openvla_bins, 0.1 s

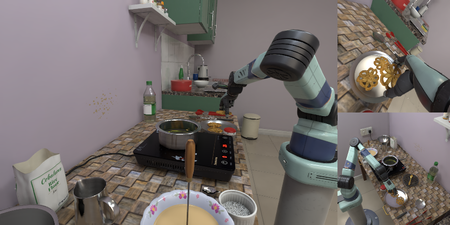R 323 3 986, 0 95 30, 4 -30 95, 81, tips 15 -3 125, 24 97 126, 6 90 125, -10 41 61, -22 40 55. Camera 380, 0 -96 -27

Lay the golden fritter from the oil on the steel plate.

132 135 134 128 132 129 177 128 128 128 128 128 128 128 128 128 128 128 128 128 128 128
